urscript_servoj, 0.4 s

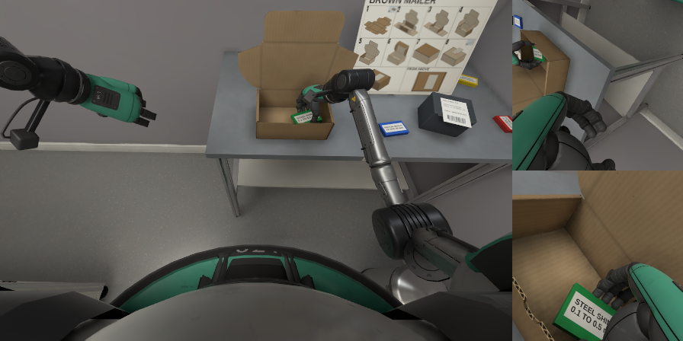R joints 28 13 -12 88 -155 74 169, 575 -168 43, 0 0 -100, 92 39 0, 53, tips 15 11 124, 21 79 125, 4 80 125, -13 79 122, -27 75 109. L joints 67 88 -69 126 81 -53 -70, 445 307 174, 60 33 -73, 1 91 42, 34, tips 15 -22 124, 24 -71 125, 6 -72 125, -10 -40 66, -22 -40 59. Torso joints 325. Base. Head 0 57. Camera 91 0 514, 50 0 -87, 0 -100 0
servoj([0.4877, 0.2258, -0.2089, 1.5422, -2.7076, 1.2886, 2.9537]) # right
rq_move(114) # right
set_thumb([0.015, 0.011, 0.124]) # right
set_index([0.021, 0.079, 0.125]) # right
set_middle([0.004, 0.080, 0.125]) # right
set_ring([-0.013, 0.079, 0.122]) # right
set_little([-0.027, 0.075, 0.109]) # right
servoj([1.1633, 1.5338, -1.2021, 2.1951, 1.4223, -0.9245, -1.2281]) # left
rq_move(164) # left
set_thumb([0.015, -0.022, 0.124]) # left
set_index([0.024, -0.071, 0.125]) # left
set_middle([0.006, -0.072, 0.125]) # left
set_ring([-0.010, -0.040, 0.066]) # left
set_little([-0.022, -0.040, 0.059]) # left
set_torso([0.325])
set_base([0.000, 0.000, 0.0000])
set_head([0.0013, 0.9986])

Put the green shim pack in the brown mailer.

servoj([0.4597, 0.2226, -0.2124, 1.5017, -2.7073, 1.2197, 2.9299]) # right
rq_move(115) # right
set_thumb([0.015, 0.010, 0.124]) # right
set_index([0.021, 0.080, 0.125]) # right
set_middle([0.004, 0.081, 0.125]) # right
set_ring([-0.013, 0.080, 0.122]) # right
set_little([-0.027, 0.076, 0.109]) # right
servoj([1.1633, 1.5336, -1.2021, 2.1954, 1.4215, -0.9247, -1.2273]) # left
set_middle([0.006, -0.072, 0.126]) # left
set_little([-0.021, -0.040, 0.059]) # left
set_base([0.000, 0.000, 0.0002])
